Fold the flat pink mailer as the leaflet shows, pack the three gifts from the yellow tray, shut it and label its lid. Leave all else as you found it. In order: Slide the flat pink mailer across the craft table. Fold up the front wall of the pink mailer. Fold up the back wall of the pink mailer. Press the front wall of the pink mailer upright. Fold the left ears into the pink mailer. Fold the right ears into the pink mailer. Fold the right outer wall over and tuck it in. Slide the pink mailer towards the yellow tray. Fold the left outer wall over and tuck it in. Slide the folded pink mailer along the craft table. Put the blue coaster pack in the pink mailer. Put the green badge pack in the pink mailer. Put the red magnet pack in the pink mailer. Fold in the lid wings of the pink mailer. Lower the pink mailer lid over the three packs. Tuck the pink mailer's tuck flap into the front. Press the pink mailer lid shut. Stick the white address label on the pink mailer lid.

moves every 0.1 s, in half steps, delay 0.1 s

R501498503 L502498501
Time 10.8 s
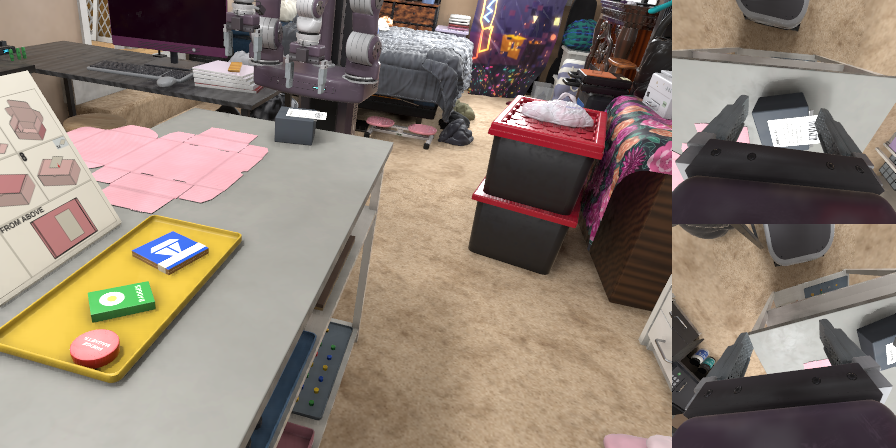C529 R430581666500600500594500465094e440490725 L484592626500600500594500465094e514496674

B500502500
L499498502 B500506500
B500512500
B500518500
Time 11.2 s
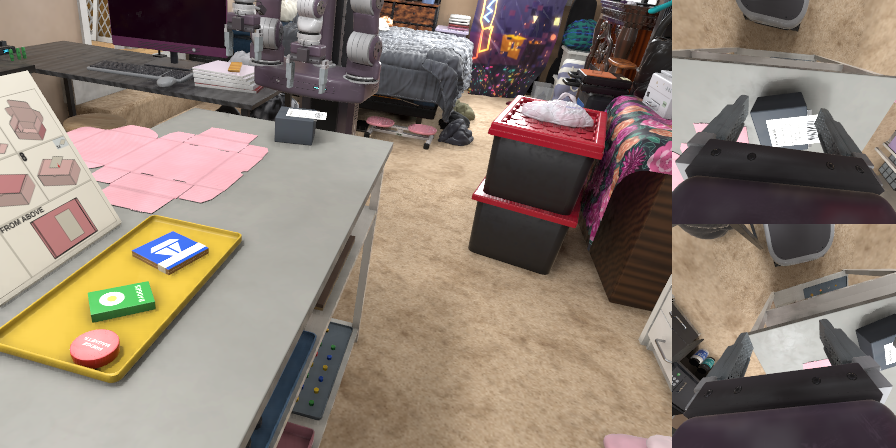C529 R431581665500600500594500465094e441490725 L485592625500600500594500465094e515496674

R505498498 B500524499
L504500500 B500529499
B500535499
B500540499
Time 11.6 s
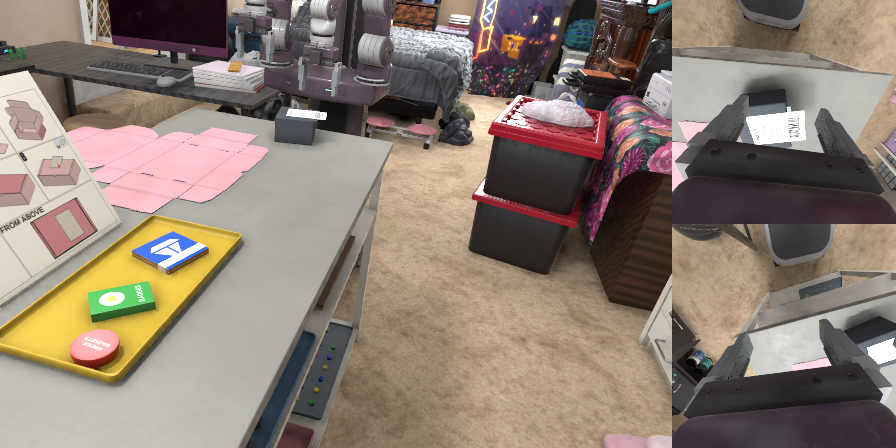C529 R442581661500600500594500465094e451490721 L495592621500600500594500465094e524496670

B500545499
B500550499
B500554499
B500558499
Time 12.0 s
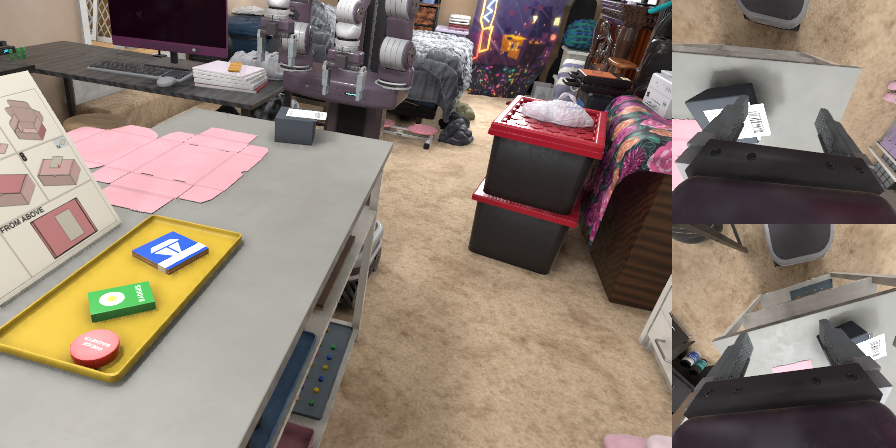C529 R461581654500600500593500464094e469490715 L514592614500600500593500464094e543496663

B500561499
B500564499
B500567499
B500569499
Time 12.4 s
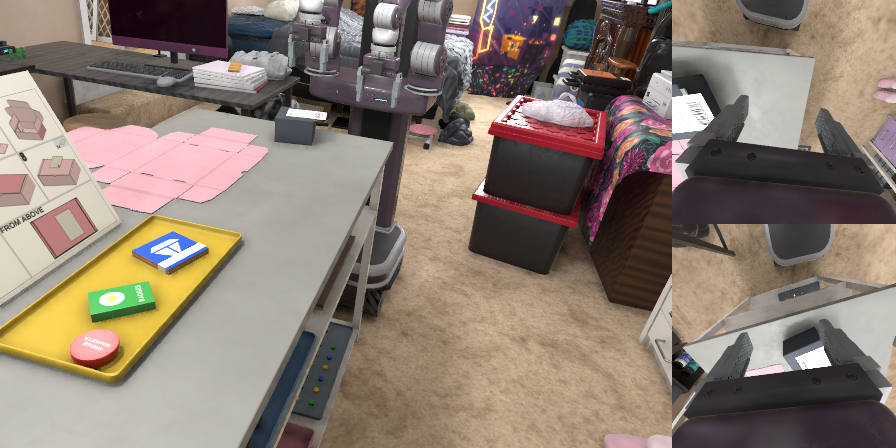C529 R487581645500600500593500464094e494490705 L540592604500600500593500464094e568496653

B500571499
B500572498
B500572498
B500572499
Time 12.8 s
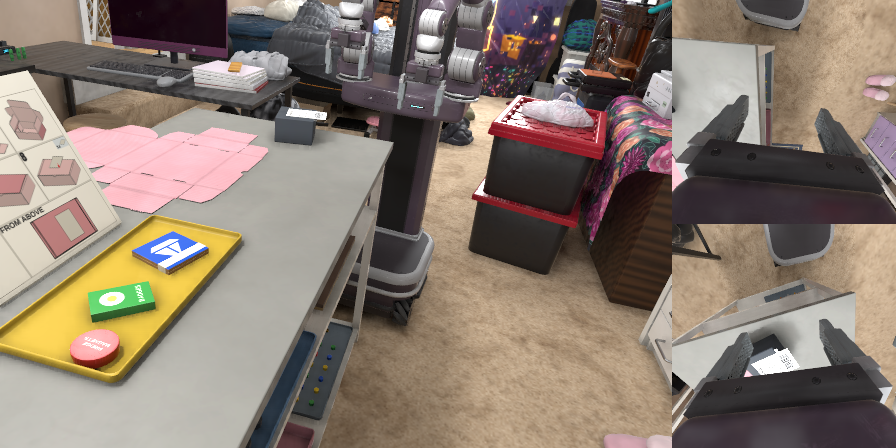C529 R516580633500600500593500464094e523490694 L569592593500600500593500464094e597496642

B500572499
B500571499
B500569499
B501568498
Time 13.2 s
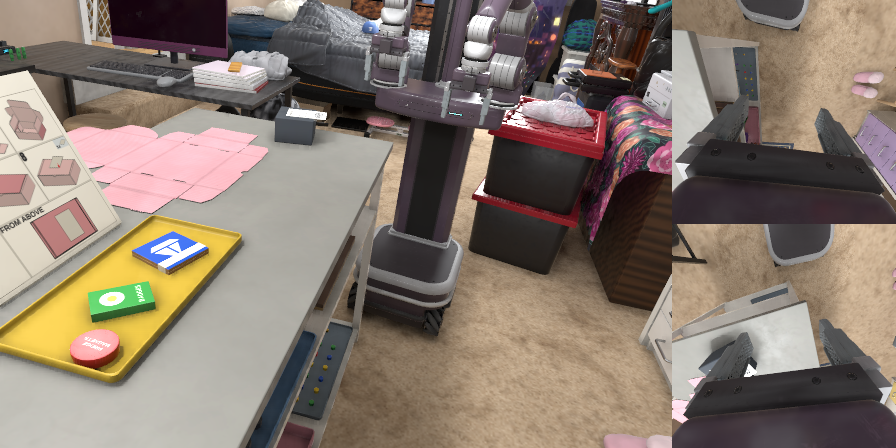C529 R546580622500600500593500463094e553490683 L599592581500600500593500463094e626496630

B501565498
B500562499
B500559499
B500556499
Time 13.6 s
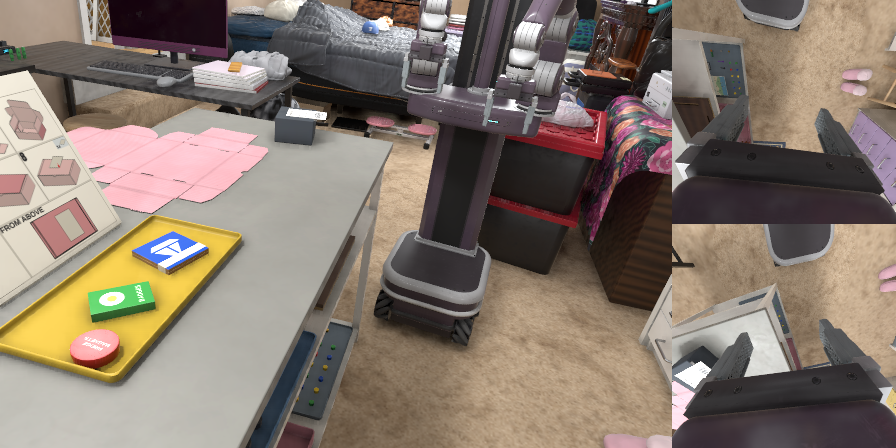C529 R572581611500600500593500463094e580490672 L625592570500600500593500463094e653496619

B500551499
B500547499
B500542499
B500537499
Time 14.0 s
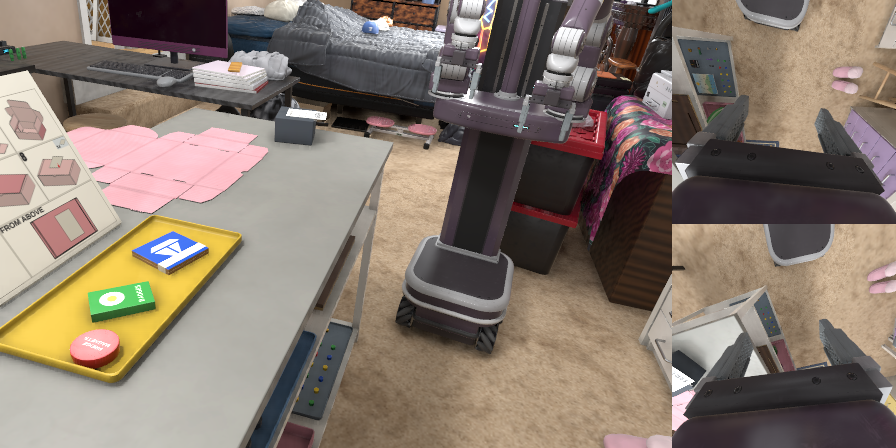C529 R593580603500600500593500463094e601490664 L645592562500600500593500463094e674496611

B500532500
B500526500
B500520500
B500514499
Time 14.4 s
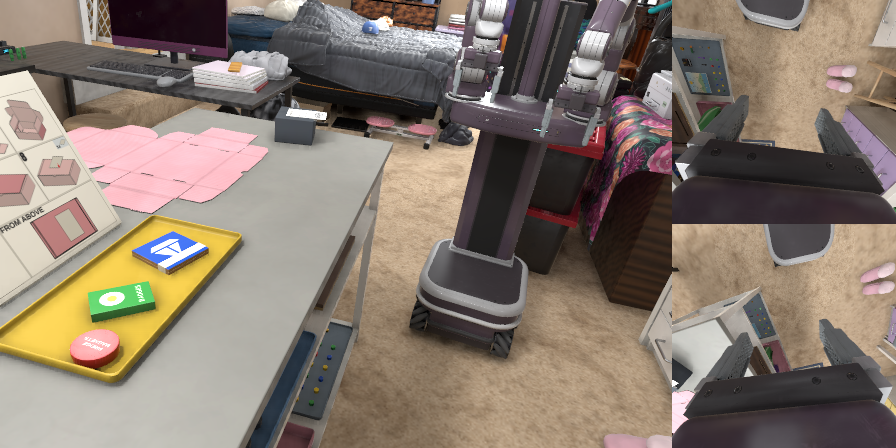C529 R605580599500600500593500463094e615490658 L657592557500600500593500463094e688496605

B500508499
hold
hold
hold
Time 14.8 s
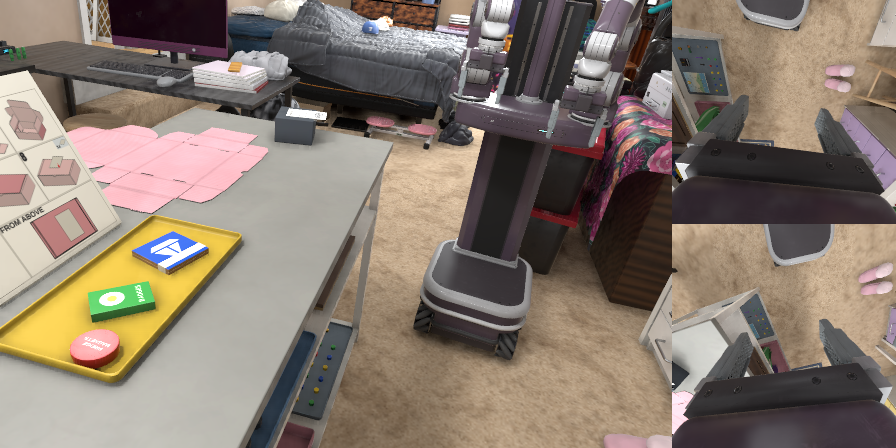C529 R607580598500600500593500462094e619490657 L660592556500600500593500462094e691496604

B503502497
B509506489
B518510480
B527514470
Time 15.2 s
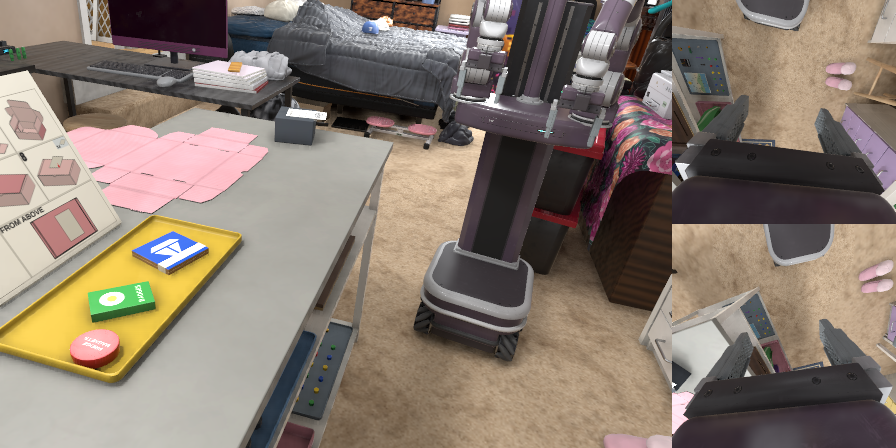C529 R606580597500600500592500460094e619490656 L658592554500600500592500460094e691496601

B535519461
B542522454
B548525448
B552527442
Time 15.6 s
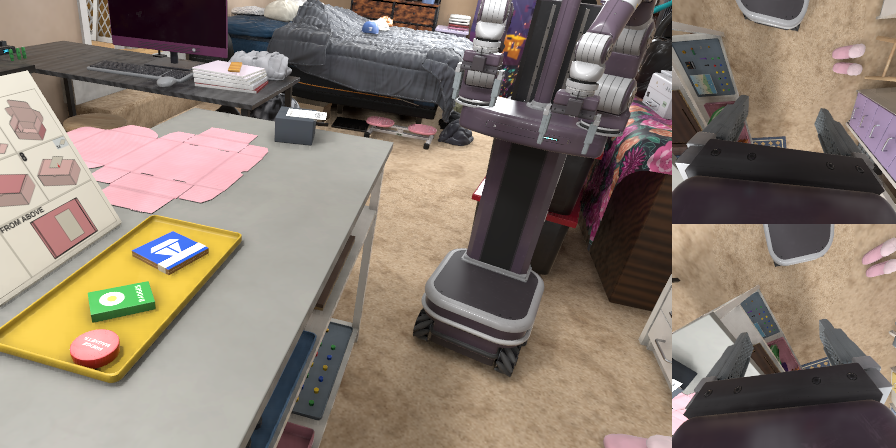C529 R600580586500600500586500449094e620490645 L646592538500600500586500449094e685496583

B556529437
B559530435
B560530434
B560530434
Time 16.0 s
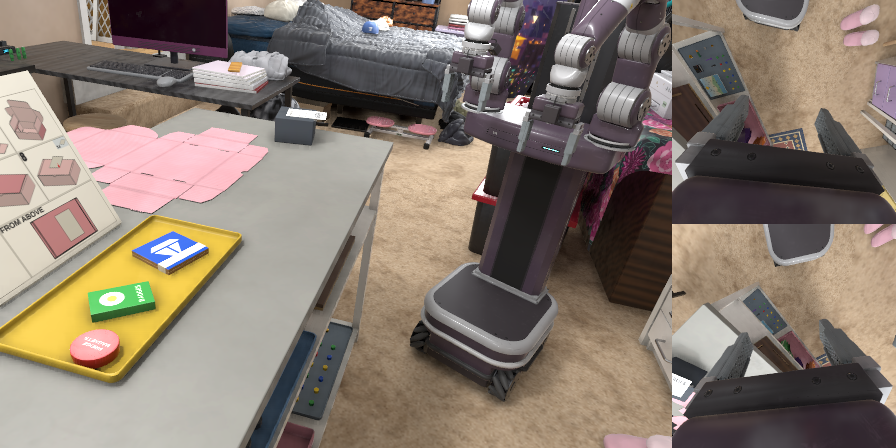C529 R589580572500600500575500433094e620490627 L624592516500600500575500433094e672496553

B558529436
B554527440
B550526445
B545523450
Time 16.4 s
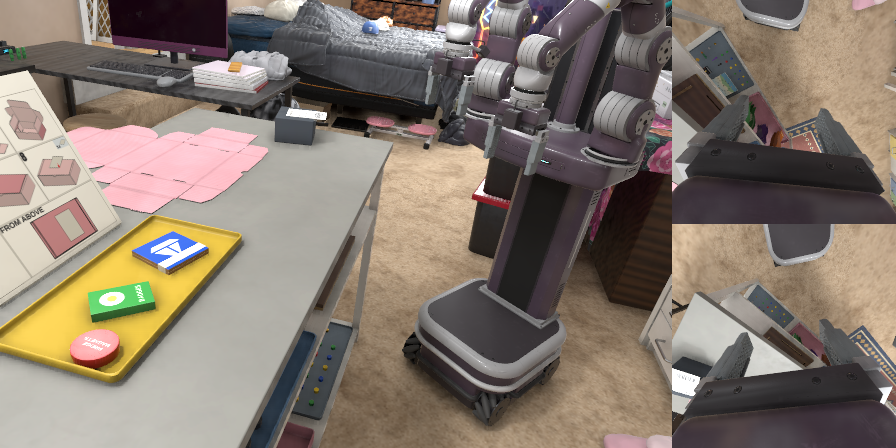C529 R575581561500600500560500420094e616490609 L598592499500600500560500420094e652496526

B538520457
B530517466
B522512475
B514508484
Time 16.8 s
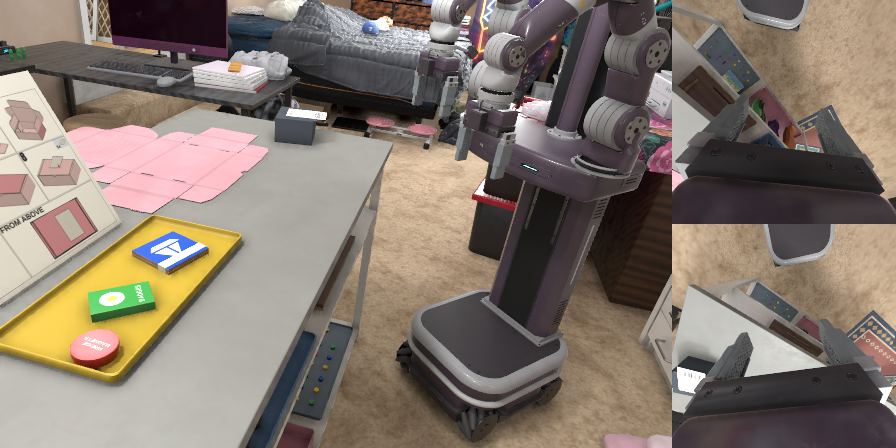C529 R565581556500600500550500414094e611490597 L581592491500600500550500414094e637496510

B506504493
B503505494
B506511486
B511520475
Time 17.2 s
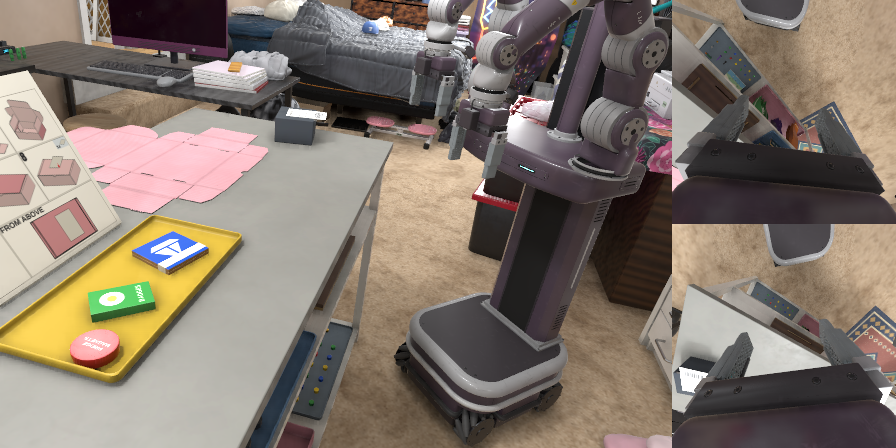C529 R564580556500600500548500412094e610490594 L578592490500600500547500412094e633496507

B516528465
B520535456
B524542447
B528547440
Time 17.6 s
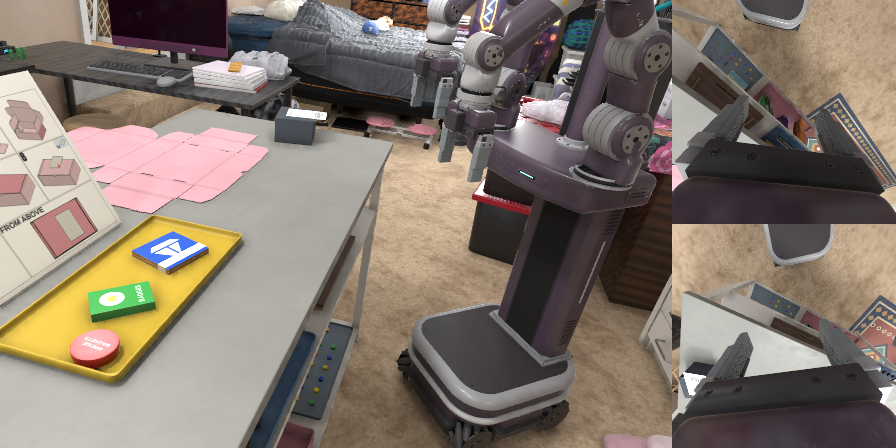C529 R562580550500600500537500407094e613490584 L569592483500600500537500407094e626496495

B531551435
B533554430
B535557427
B536558426
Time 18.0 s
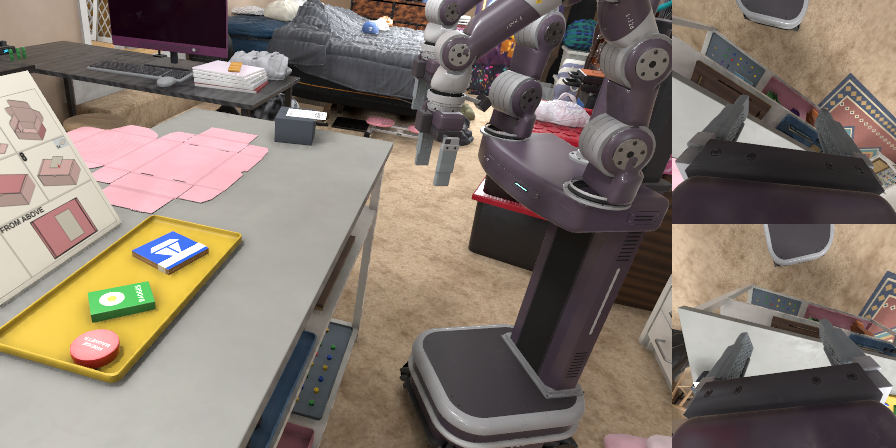C529 R559580541500600500517500401094e615490566 L552592475500600500517500401094e611496476

B535557426
B534556428
B533554431
B530550436
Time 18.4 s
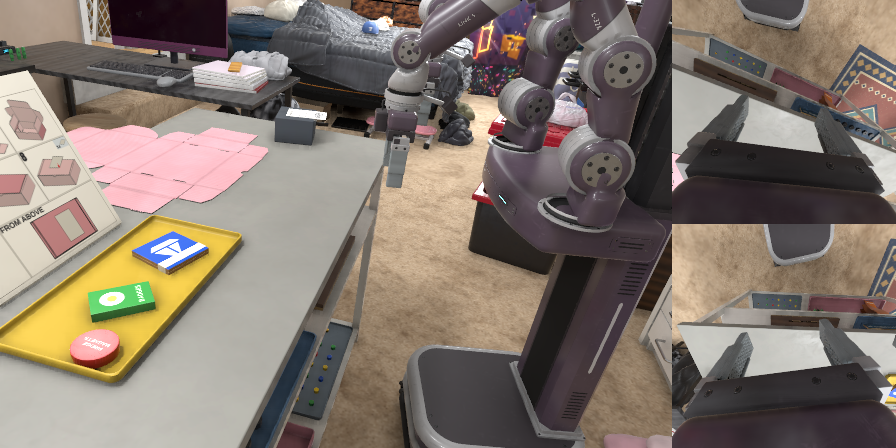C529 R554580533500600500494500400094e614490544 L531592470500600500494500400094e589496457

B527545442
B523539450
B519533458
B515526467
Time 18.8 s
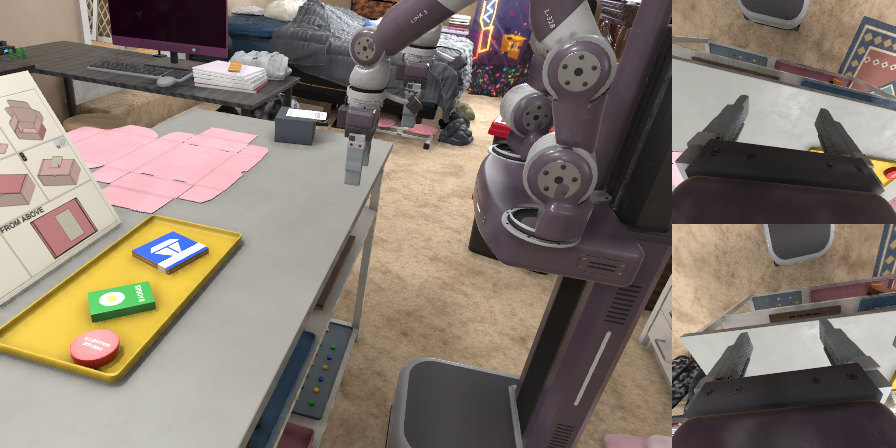C529 R548581527500600500478500403094e609490527 L515592469500600500478500403094e569496446

B510518478
B505509489
hold
hold
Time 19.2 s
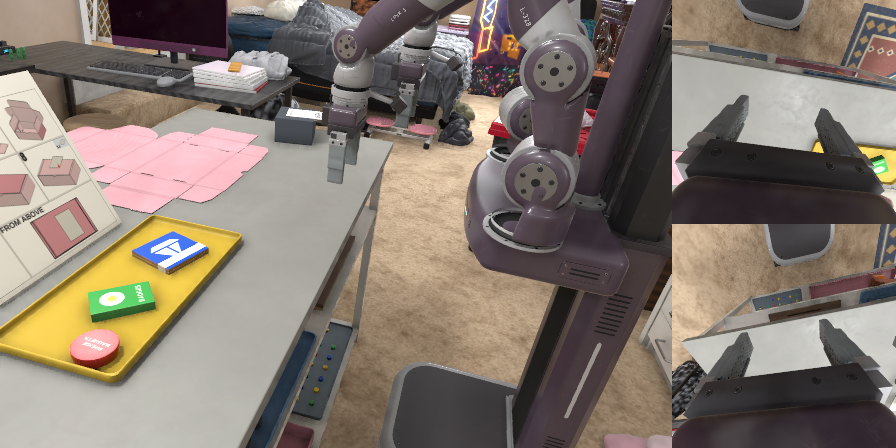C529 R546580526500600500472500404094e606490521 L510592469500600500472500404094e561496443

hold
hold
hold
hold
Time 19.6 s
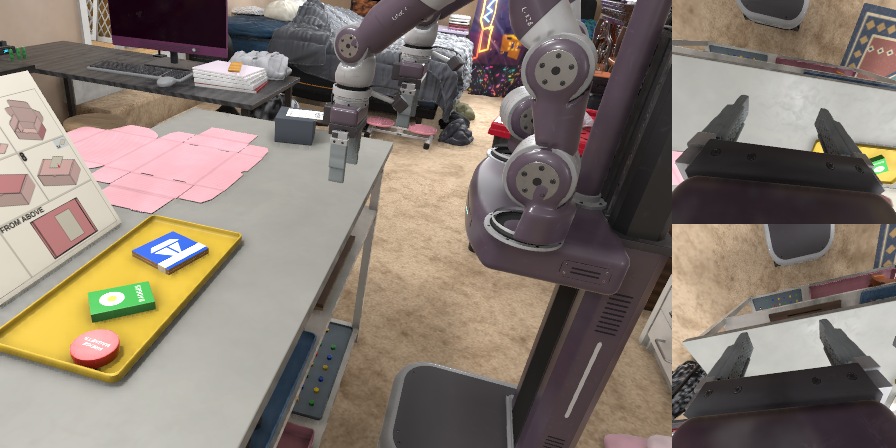C529 R546581526500600500472500404094e606490521 L510592470500600500472500404094e561496443

hold
R481500502500498504500 L475490482500496509500
R459502503501496507500 L449482463501492516500
R449502500503496508500 L441480452502490519500
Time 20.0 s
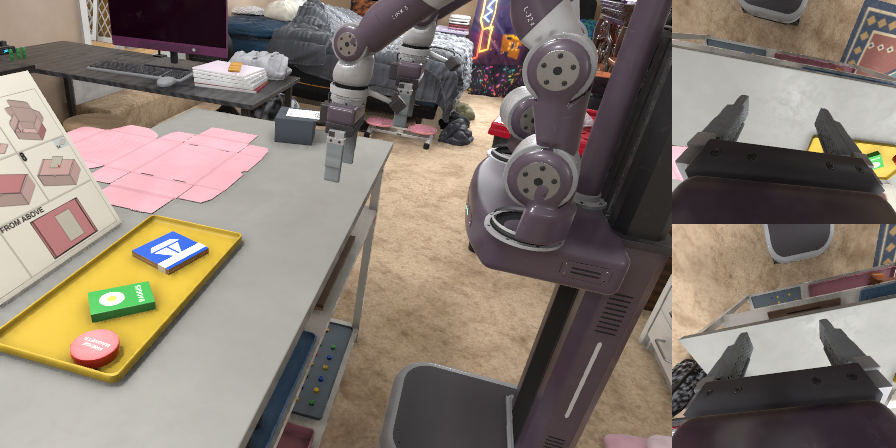C529 R543581526498600500473499404094e605490521 L507591467496600500474499403094e561496442

R449500500502496510500 L439480451501490521500
R452500504501494512500 L441480452501492521500
R452502508502494510500 L440480454500492522500
R450500507502496510500 L438476453499490521500
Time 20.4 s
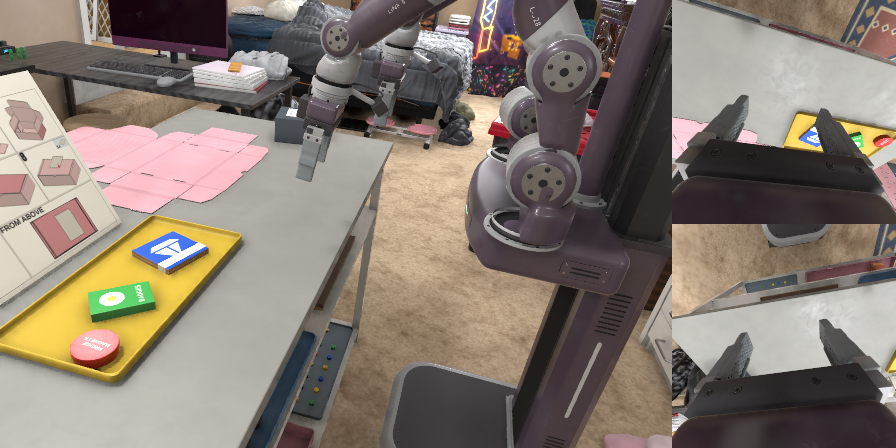C529 R532581527492600501477499403094e598491521 L493587457481598501481498402094e560495438

R450500503502496510500 L436474452500490520500
R451502501501496512500 L436478452501490521500
R453502500501496512500 L439482451500490522500
R453498500502496510500 L440478454500490522500
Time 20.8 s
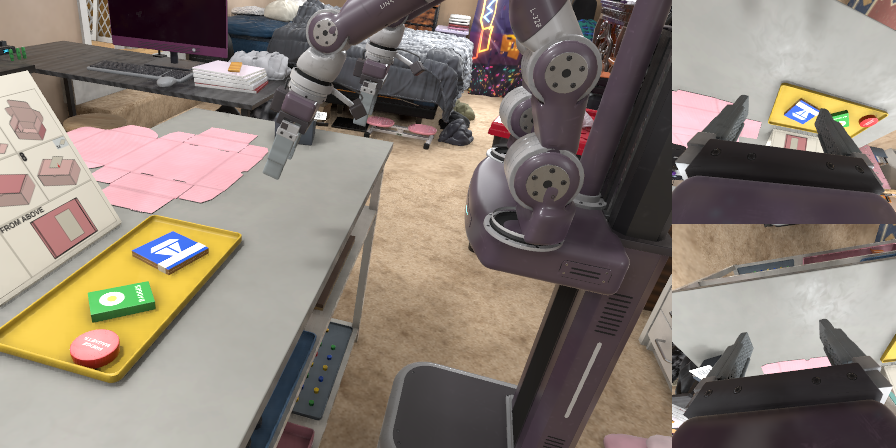C529 R520582528485599502480499402094e591493522 L479583447467594500489496401094e558495435

R453496500502494510500 L442476455501490521500
R453500502504494511500 L441478452501490521500
R452502504502496510500 L442478450499492521500
R452502504502496510500 L441476452499490521500
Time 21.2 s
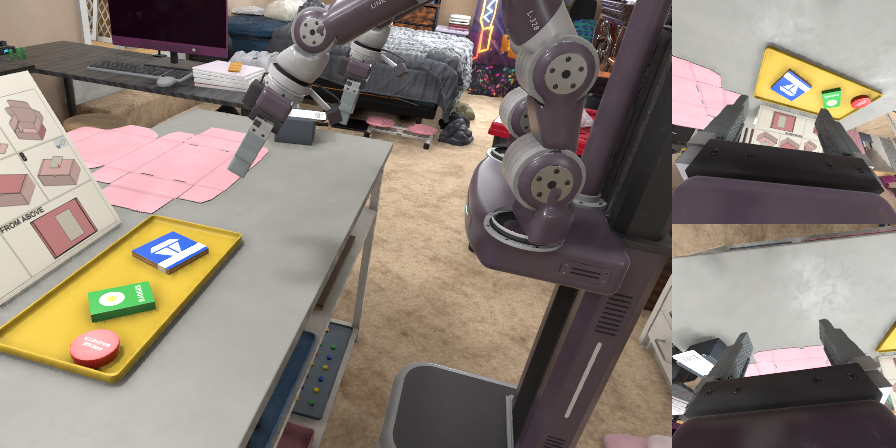C529 R509582528478598503484499401094e585495522 L466578436453588499497497400094e555497432

R452502504501496512500 L439476456501490521500
R452500504501494512500 L439476456501490521500
R452498504502494510500 L439476451500490522500
R452498504502496510500 L439476451500490522500
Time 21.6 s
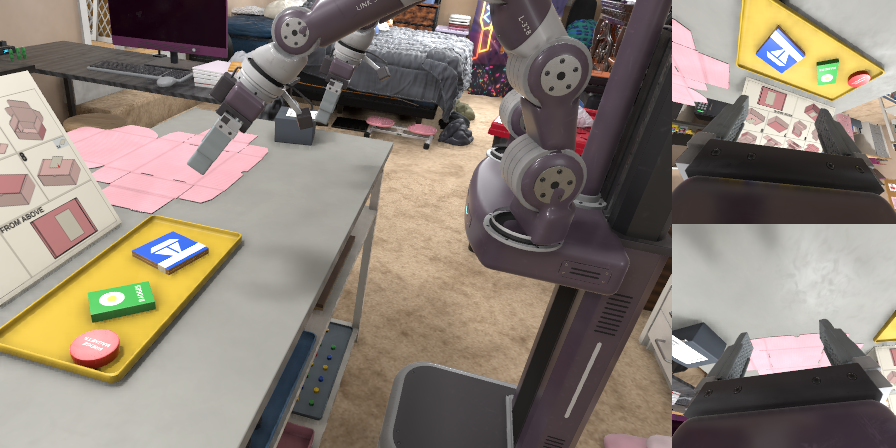C529 R498583529471596503488499401094e578497523 L452573426441581495504497400094e550499430

R452500504502496510500 L439474451501490521500
R451500505502496510500 L440474449501490521500
R455498507502496510500 L445478452500492520500
R473496505501498507500 L467486471500494513500
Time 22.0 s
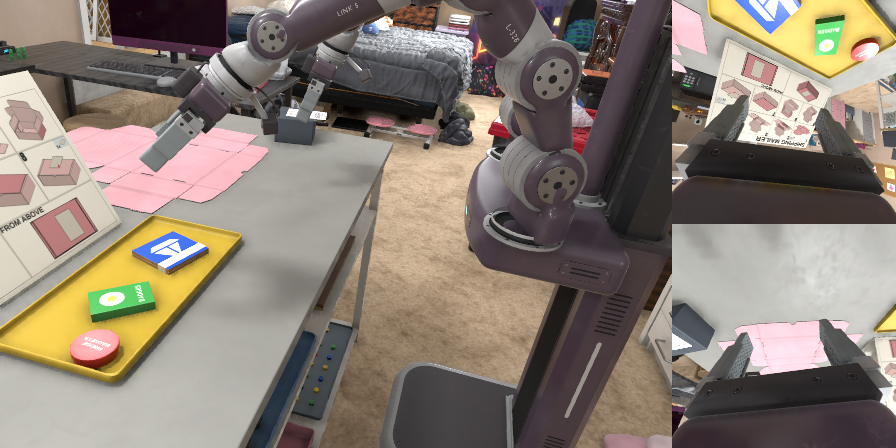C529 R487583530465594503491500400094e571501523 L438569415430571492512500401094e544502426

L492494489499498506500
hold
hold
hold
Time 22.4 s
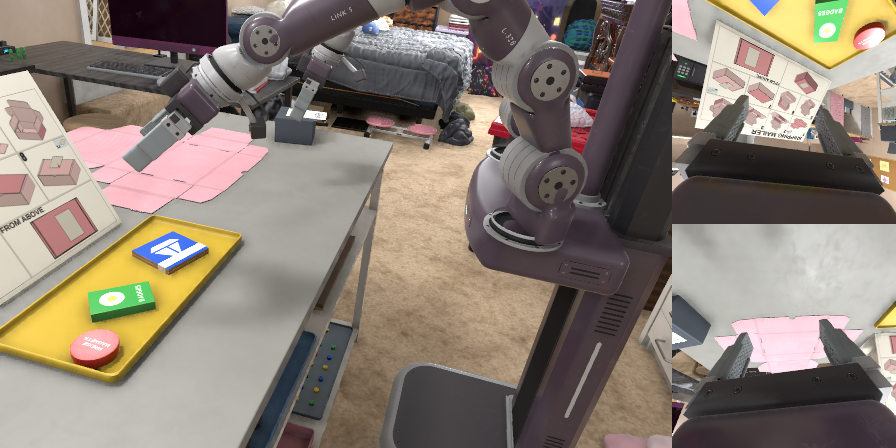C529 R485583530463593503492500400094e569502523 L435568413428568491513500401094e542504425

hold
L501496503
hold
hold
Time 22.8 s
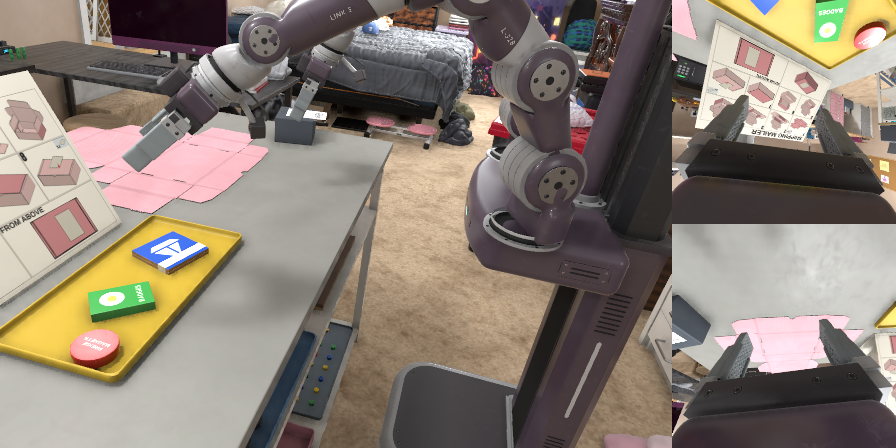C529 R484583530463593503492500400094e569502523 L435568413428568490513500401094e542504425

hold
R492508512500498504492 L505512531500502500492
R481518522501498507484 L508526562501502498484
R476522526499498506500 L507528574501502498500
R476520526498498508493 L504530575500504496493
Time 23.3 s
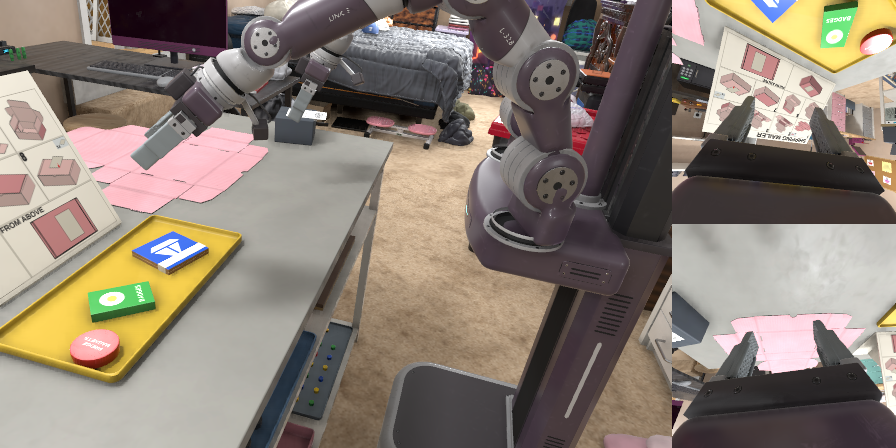C529 R482585532461592503492500400078e568503525 L436570420428569491512500401078e542504428

R475518524500500509500 L505532573500506496500
R475518524503500508492 L505532573501504498492
R475518524501498507500 L507532574501504498500
R475518524500498509492 L506530576501504498492
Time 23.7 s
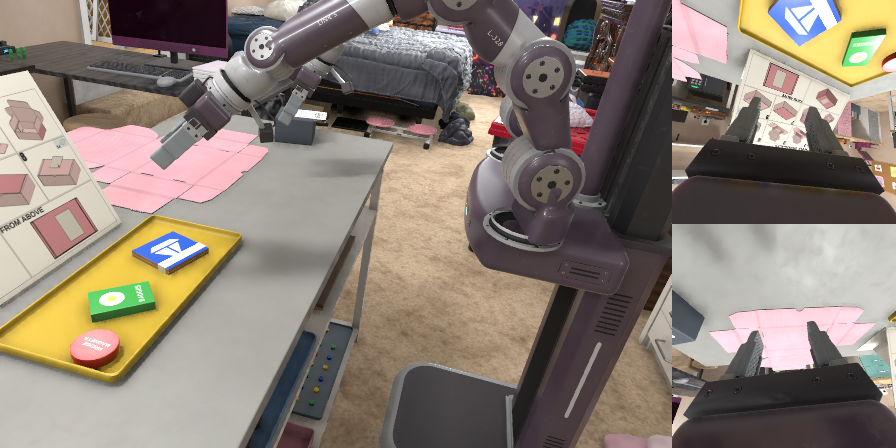C529 R476590538456590503493500400063e563507527 L436578436429570493509500400063e540507434

R477520525500498509500 L504530575501504498500
R475520524500498509492 L502532574501506498492
R475520524500500509500 L501532573501506498500
R475518526500500509492 L501532572502504496492
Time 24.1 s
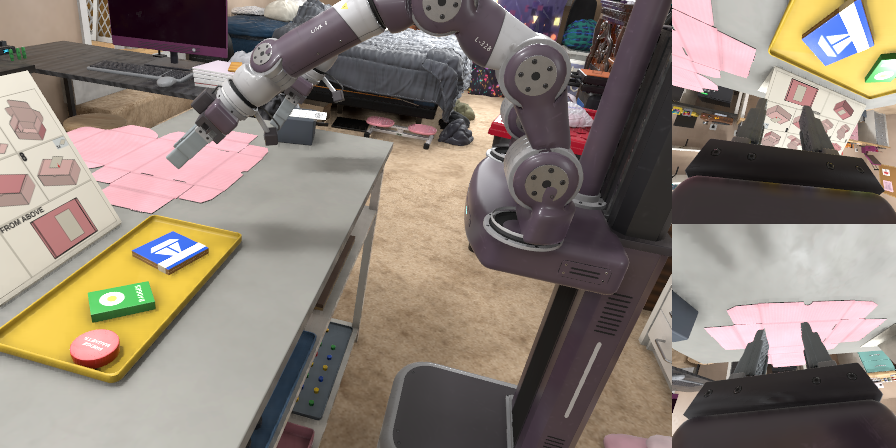C529 R470594543451587502495499400047e559512530 L437585452430572495506500400047e537512441

R475520526501500507500 L504530571500504496500
R475522524501498507492 L506530571499504497492
R476520522500498509500 L505530569501504498500
R477518520500500509493 L505530569501506498493
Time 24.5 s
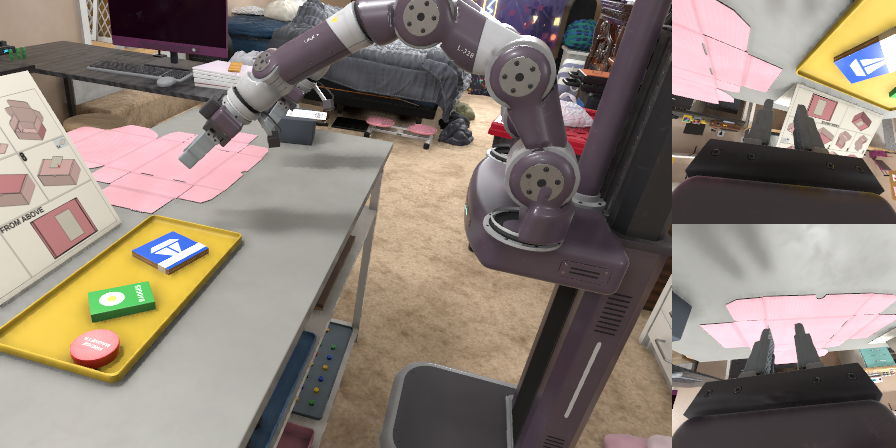C529 R464599549446584502496499400031e555517534 L437593469432574497504499400031e534518449

R476518522502500510500 L504532571501506498500
R474520521503498508492 L503534572501504498492
R474520521501498507500 L506534571501504498500
R475522519500498509493 L507532570501504498493
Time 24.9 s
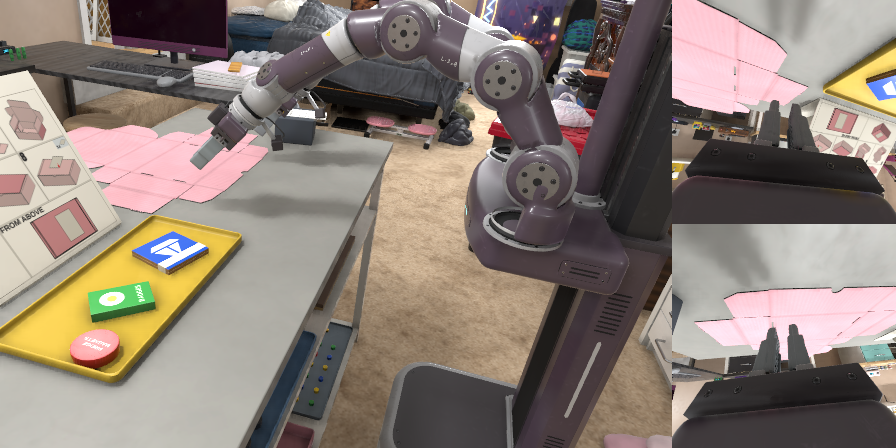C529 R458604553441581502497500400016e551523537 L437600484434575499500499400016e531526457

R477522520500498509500 L507530570501504498500
R479522521500500509492 L504530571501506498492
R477520520500500509500 L504530571501506498500
R477520520501498507500 L502528565501504498500
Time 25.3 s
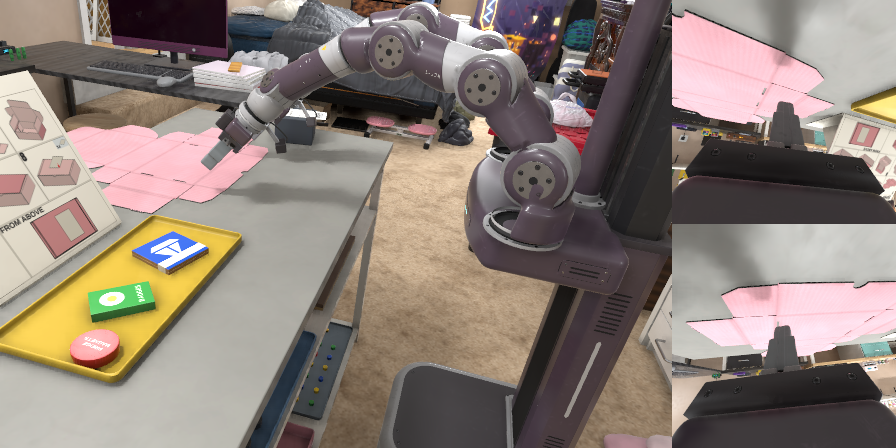C529 R452610558437577501498500400000e547531540 L438608500435576501497499400000e529534466

R482522514 L496528545
R486522507 L492528523
R486526502 L490528513502502501500
R488526503 L490526511
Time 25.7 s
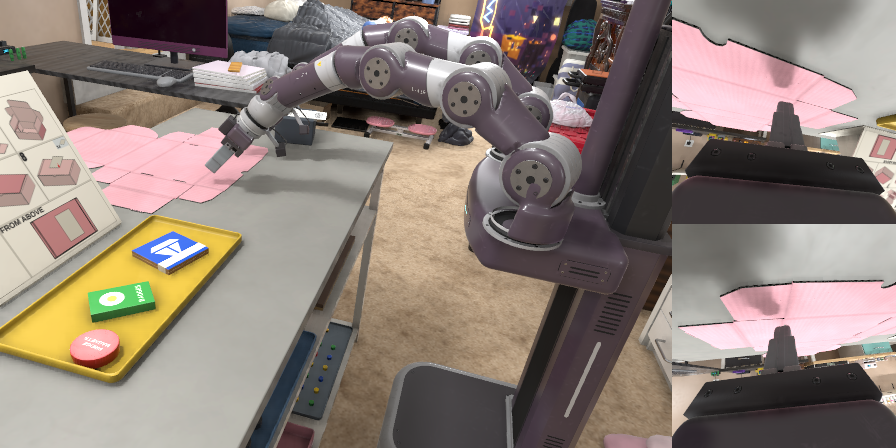C529 R448615562435576501499500400000e544538542 L437615511436577502496499400000e527544472

R493518501 L495518506
R498508499 L499508502
R502504496 L503504499
R502502496 L503504499
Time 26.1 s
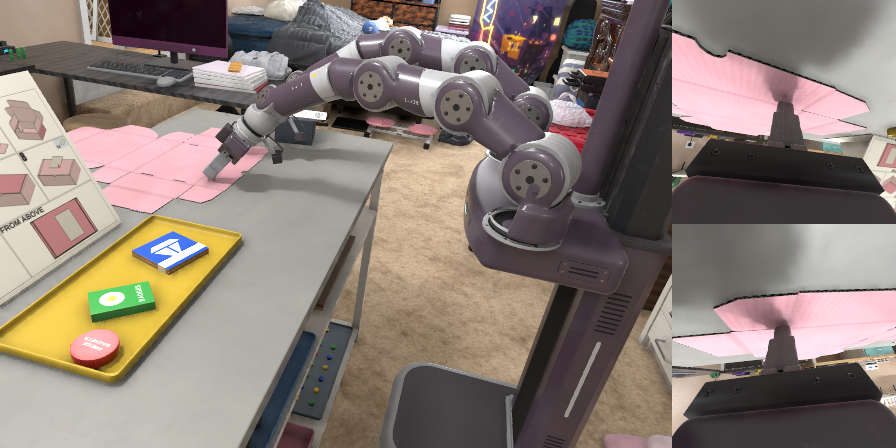C529 R445620562434576501499500400000e542543543 L435619513436577503495500400000e525549473

R502504496 L503504499
R503504499 L501504498
R503506499
hold
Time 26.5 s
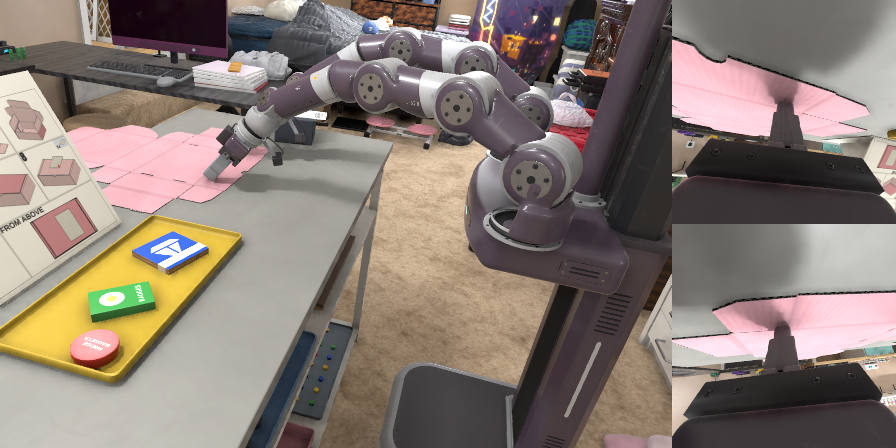C529 R445620562434575501499500400000e542544543 L435620513436577503495500400000e525550474

hold
R503504493499504497500 L498500495500502500500
R504504486499508497500 L494500488500506500500
R506504483499508497500 L492500485501508503500
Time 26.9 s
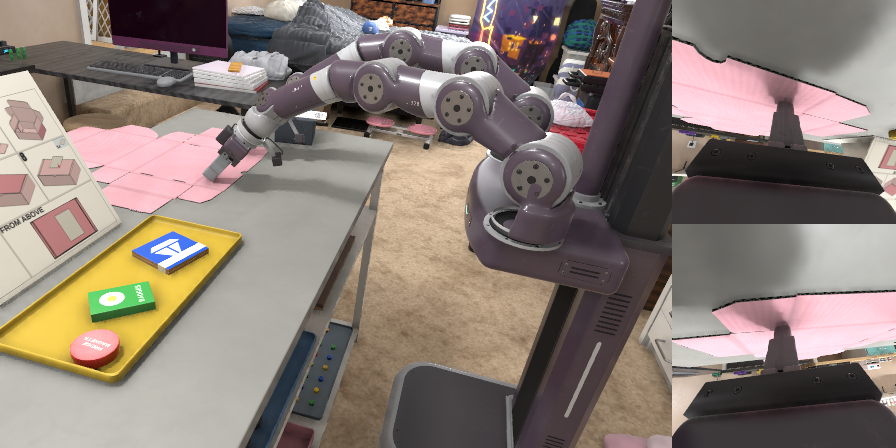C529 R445620562434575502497500400000e542544542 L435620513436577504494500400000e525550473

R507504481499508497500 L492500485501508503500
R508504479500508496500 L493500486499508502500
R508504479498508495500 L494502484499510502500
R509504480498510495500 L492500485501510503500
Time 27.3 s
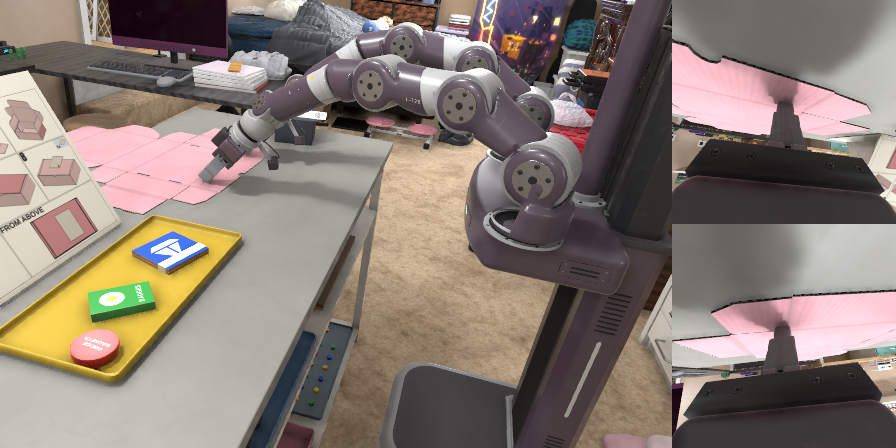C529 R446620558436576506490500400000e541541539 L433620510435576508487500401000e524549471

R508504477500510496500 L492500485501510503500
R509504476499510493500 L490500484501512503500
R512502475499512493500 L488500483500512500500
R512502475498514495500 L488500483500512500500
